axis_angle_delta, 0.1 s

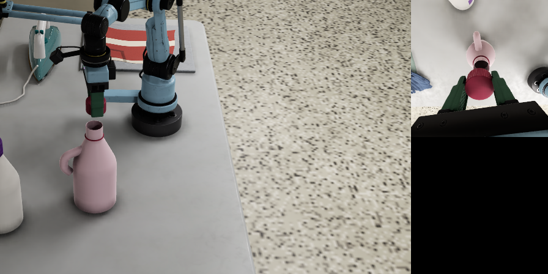R 371 -175 1051, 0 0 -100, -99 -16 0, 46. Camera 1756 -128 1984, -80 13 -59, 10 99 9

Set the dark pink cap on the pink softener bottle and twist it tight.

position: -0.3 -0.4 -2.5; rotation: -0.25 0.20 -0.95 0.2; gripper: 3.7
